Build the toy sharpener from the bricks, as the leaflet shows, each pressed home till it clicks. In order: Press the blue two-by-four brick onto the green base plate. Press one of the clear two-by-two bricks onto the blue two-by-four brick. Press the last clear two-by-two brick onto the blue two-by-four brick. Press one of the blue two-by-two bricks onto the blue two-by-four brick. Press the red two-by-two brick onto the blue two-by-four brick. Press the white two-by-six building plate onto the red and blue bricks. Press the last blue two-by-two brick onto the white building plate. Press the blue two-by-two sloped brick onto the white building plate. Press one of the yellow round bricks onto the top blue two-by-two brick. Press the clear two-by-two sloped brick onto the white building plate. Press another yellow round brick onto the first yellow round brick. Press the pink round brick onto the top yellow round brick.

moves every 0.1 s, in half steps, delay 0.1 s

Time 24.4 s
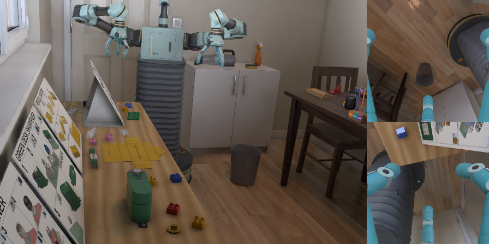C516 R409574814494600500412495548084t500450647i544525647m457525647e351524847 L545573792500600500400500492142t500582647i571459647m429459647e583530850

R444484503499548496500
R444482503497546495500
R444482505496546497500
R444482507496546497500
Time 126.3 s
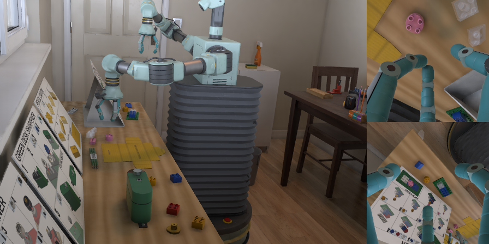C516 R451567822501600499554499416083t500450647i543524647m457525647e481539878 L428627673500600500400500503026t500543646i509495647m491495647e484564630

L435538479500506502500
L456526487500504502500
L477512493
L493504497
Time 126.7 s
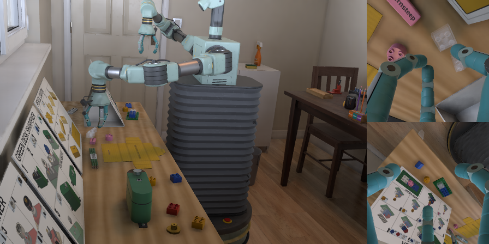C516 R450567822501600499554499416083t500450647i543524647m457525647e481539878 L416634668500600500400500506026t500543646i509495647m491495647e478567636

hold
hold
hold
L500500498
L498504498
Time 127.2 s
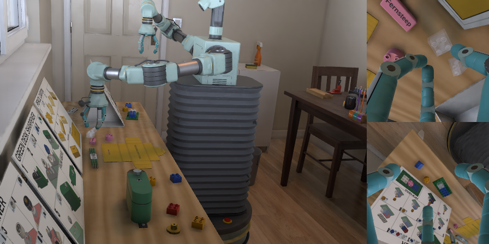C516 R450567823501600499554499416083t500450647i543524647m457525647e481539878 L414635668500600500400500507026t500543646i509495647m491495647e478568637

L496506497500498500500
L494510499
L492514498500496500500
L490520498
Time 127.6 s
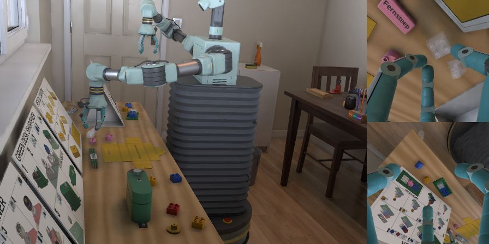C516 R450567823501600499554499416083t500450647i543524647m457525647e481539878 L413637668500600500400500506026t500543646i509495647m491495647e477568638

L494522497
L496524497
L500522498
L502520500
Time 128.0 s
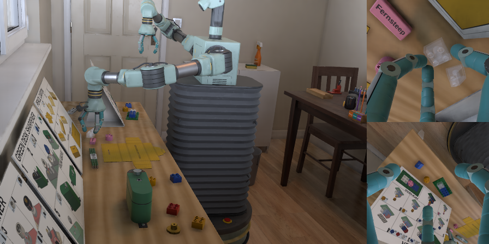C516 R450567823501600499554499416083t500450647i543524647m457525647e481539878 L412641667500600500400500505026t500543646i509495647m491495647e476571640

L502516498
L502510498
L503506496
hold
